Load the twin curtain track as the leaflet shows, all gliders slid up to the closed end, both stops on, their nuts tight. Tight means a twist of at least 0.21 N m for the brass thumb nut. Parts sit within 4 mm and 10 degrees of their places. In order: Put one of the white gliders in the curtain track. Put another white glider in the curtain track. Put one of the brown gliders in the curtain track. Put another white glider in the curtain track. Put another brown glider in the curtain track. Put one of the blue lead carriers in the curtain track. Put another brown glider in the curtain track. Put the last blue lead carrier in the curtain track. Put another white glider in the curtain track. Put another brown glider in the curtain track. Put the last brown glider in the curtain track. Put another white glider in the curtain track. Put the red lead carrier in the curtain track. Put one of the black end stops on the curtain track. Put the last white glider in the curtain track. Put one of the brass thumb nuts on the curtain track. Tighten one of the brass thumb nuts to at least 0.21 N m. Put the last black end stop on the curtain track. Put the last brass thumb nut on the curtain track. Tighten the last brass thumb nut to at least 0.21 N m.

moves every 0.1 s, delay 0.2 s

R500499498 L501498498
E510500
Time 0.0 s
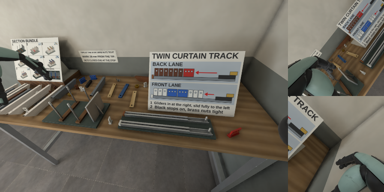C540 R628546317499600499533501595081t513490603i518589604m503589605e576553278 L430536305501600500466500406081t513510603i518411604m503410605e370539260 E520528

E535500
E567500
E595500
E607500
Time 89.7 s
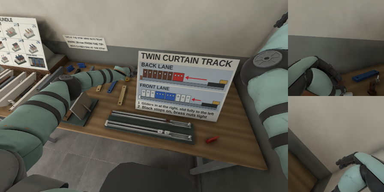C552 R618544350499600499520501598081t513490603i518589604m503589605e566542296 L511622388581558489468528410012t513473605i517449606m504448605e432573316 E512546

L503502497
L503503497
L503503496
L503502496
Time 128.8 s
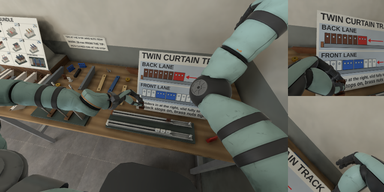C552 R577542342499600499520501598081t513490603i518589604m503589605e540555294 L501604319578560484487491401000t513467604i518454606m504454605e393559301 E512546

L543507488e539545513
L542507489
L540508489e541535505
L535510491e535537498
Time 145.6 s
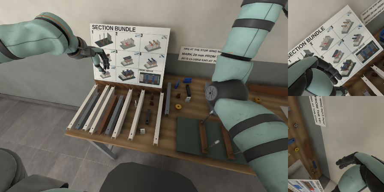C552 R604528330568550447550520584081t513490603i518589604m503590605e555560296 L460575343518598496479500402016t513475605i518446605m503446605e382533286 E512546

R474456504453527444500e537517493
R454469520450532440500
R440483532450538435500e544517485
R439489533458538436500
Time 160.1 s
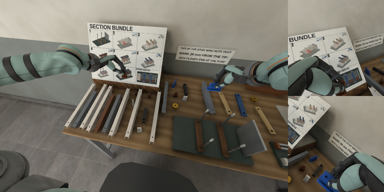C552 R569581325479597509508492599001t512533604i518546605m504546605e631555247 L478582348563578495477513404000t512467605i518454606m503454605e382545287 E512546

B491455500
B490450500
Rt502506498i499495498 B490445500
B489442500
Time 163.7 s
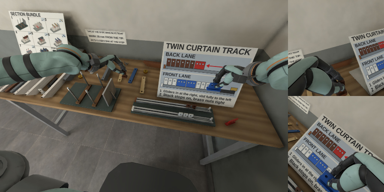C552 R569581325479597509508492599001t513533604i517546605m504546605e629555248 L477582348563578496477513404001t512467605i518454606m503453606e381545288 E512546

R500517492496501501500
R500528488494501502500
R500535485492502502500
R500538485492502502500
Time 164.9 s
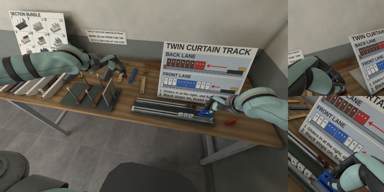C552 R569614315473596490512513598001t513533604i517546605m504546605e629568242 L477582348563578496477513404000t513467605i518454606m503455605e381545288 E512546

R501509499
R500504499 Lt501492497i499507497m501501499
Rt501506498i500494498m500499500
hold
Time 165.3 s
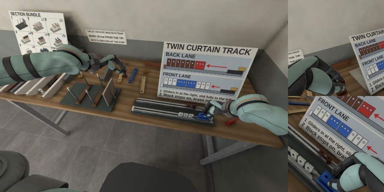C552 R569621315473596490512513598001t513533604i517546605m504546605e628572241 L477582348563578496477513404000t513467605i518454606m503455605e381545288 E512546

hold
hold
hold
hold
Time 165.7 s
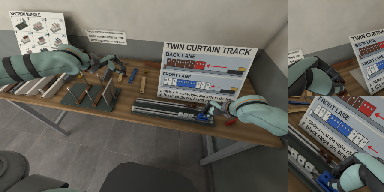C552 R569621315473596491512513598001t513533604i518546605m504546605e628572241 L477582348563578496477513404000t513467605i518454606m504454605e381545288 E512546

R501499500
hold
hold
hold
R499499499500500499500
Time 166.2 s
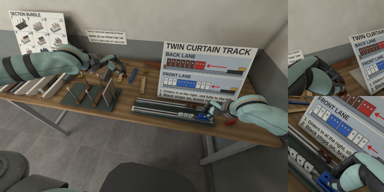C552 R570621315473596491512513598001t513533604i518546605m504546605e628572241 L477582348563578496477513404000t513467605i518454606m504454605e381545288 E512546

R499500499500501497500
R499501499500501497500
R500502500498500499500
R501502500497500500500
R500502499498500500500
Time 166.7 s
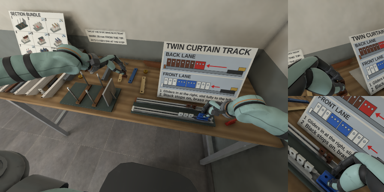C552 R569622315476597490514513598001t513533604i518546605m504546605e628573242 L477582348563578496477513404000t513467605i518454606m504454605e381545288 E512546

R500501499
R500500500
R500499501 Lt500493498
R500499501
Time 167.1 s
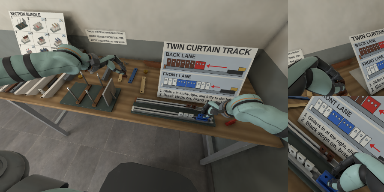C552 R570623315476596488514516598001t513533604i518546605m504546605e627573243 L477582348563578496477513404000t513467605i518454606m504454605e381545288 E512546

R500499500502500500500
R500500499504500499500
R500500497507500498500
R499501496509500498500
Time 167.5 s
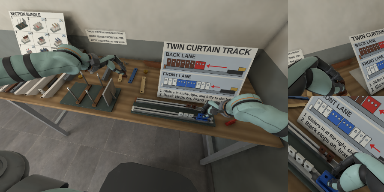C552 R570623316476597490514514598000t513533604i518546605m504546605e627574242 L477582348563578496477513404000t512467605i518455605m504454605e381545288 E512546

R499501495509500499500
R499501494509500499500
R499501495507500499500
R499500497503500499500
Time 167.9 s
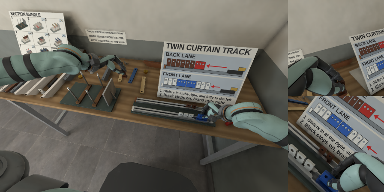C552 R569624315478598500514503599000t513533604i518546605m504546605e628576239 L477582348563578496477513404000t512467605i518455605m504454605e381545288 E512546

Lt502492498i499506498
hold
hold
Rt501507498
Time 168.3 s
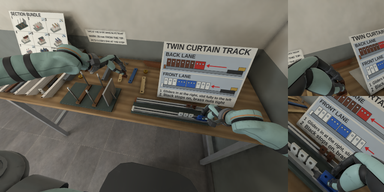C552 R569625314480598506514497599000t513533604i518546605m504546605e628578236 L477582348563578496477513404000t512467605i518454606m504454605e381545288 E512546

hold
hold
R499499500i499494497m500498499
R498499500
R497499500t502508497
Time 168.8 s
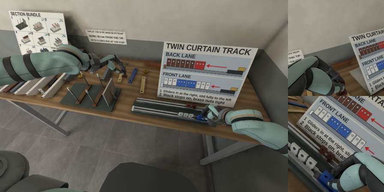C552 R569625314480598506514497599000t513533604i518546605m504546605e628578236 L477582348563578496477513404000t512467605i517454606m504454605e381545288 E512546

R495498500
R494498500
R494499500i500493498
R495499500
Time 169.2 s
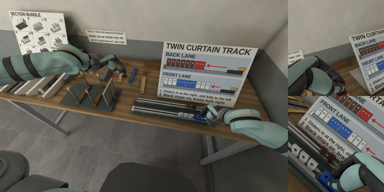C552 R567625315480598506514497599000t513533604i517546605m504546605e627579238 L477582348563578496477513404000t512467605i517454606m504454605e381545288 E512546

R495498500
R494498500
R494499500
R495499500
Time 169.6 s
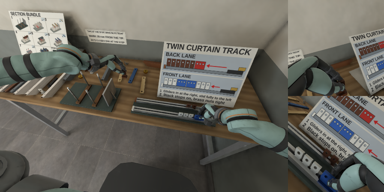C552 R565625315480598506514497599000t513533604i518546605m504546605e626580239 L477582348563578496477513404000t512467605i517454606m504454605e381545288 E512546

R495498500
R494498500
R494499500
R494499500
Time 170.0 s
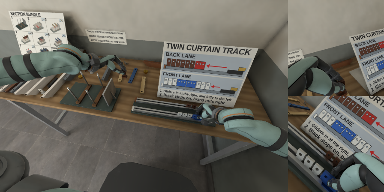C552 R563625316480598506514497599000t513533604i518546605m504546605e625582240 L477582348563578496477513404000t512467605i517454606m504454605e381545288 E512546

R494499500
R495498500
R495498500
R494499500
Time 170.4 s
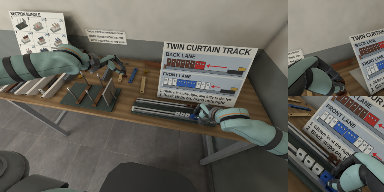C552 R560625316480598506514497599000t513533604i518546605m504546605e623583242 L477582348563578496477513404000t512467605i517454606m504454605e381545288 E512546

R494499501
R494498501
R494499500
R495499500
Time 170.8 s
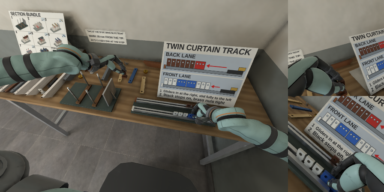C552 R558625317480598506514497599000t513533604i518546605m504546605e622585245 L477582348563578496477513404000t512467605i517454606m504454605e381545288 E512546

R495499500
R494499500
R495499500
R496499500
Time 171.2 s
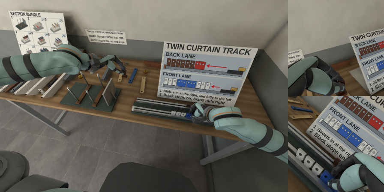C552 R555625317480598506514497599000t513533604i518546605m504546605e620586246 L477582348563578496477513404000t512467605i517454606m504454605e381545288 E512546

hold
R499498499
hold
hold
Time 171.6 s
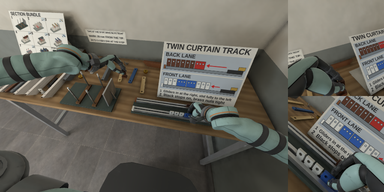C552 R554625317480598506514497599000t513533604i518546605m504546605e619587247 L477582348563578496477513404000t512467605i517454606m504454605e381545288 E512546

R500499499
Rt501506498i499495498
Rt500502500i500499500m500499500
Rt500499500i500501500m500501500
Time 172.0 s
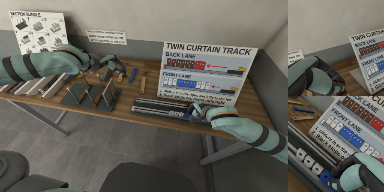C552 R554625317480598506514497599000t513533604i518545605m504546605e619587247 L477582348563578496477513404000t512467605i517454606m504454605e381545288 E512546

Rt500499500i500502500m500502500
Rt500498500i500502500m500503500
Rt500498500i500503500m500503500
Rt500494500i500506500m500505500
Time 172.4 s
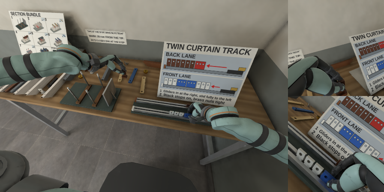C552 R554625317480598506514497599004t512531604i518548605m504548605e619587247 L477582348563578496477513404000t512467605i517454606m504454605e381545288 E512546

Rm500505500
hold
hold
R500498499 L502499498
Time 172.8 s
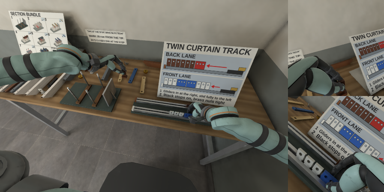C552 R554625317480598506514497599014t512526604i518553605m504553605e619587247 L477582348563578496477513404000t512467605i517454606m504454605e381545288 E512546

R500496499 L511502497
R500493499 L522506495499500500500
R500490500 L535509493497499500500
R501489499 L544512491497499500500
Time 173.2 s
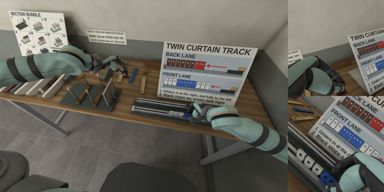C552 R554624317480598506514497599015t512525604i518554605m504554605e619587247 L480583347563578495477513404000t512467605i517454606m504454605e382546289 E512546

R501488499 L548513490497499500500
R501486499 L548512490497499500500t501491497
R504484499 L547512490497499500500t501490496i500507497
R508481499 L547512490497499501500
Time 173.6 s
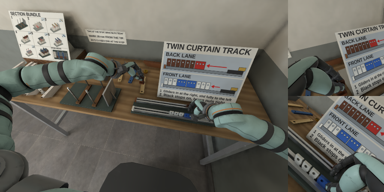C552 R554619317480598506514497599015t512525604i518554605m504554605e620584249 L502590343563577492478507403000t512467605i517454606m504454605e397560304 E512546

R513476499 L546512490498499501500m500503499
R517473499 L546512491498499500500
R519473499 L546513490497499500500e545514513
R520474500 L546513490497499500500
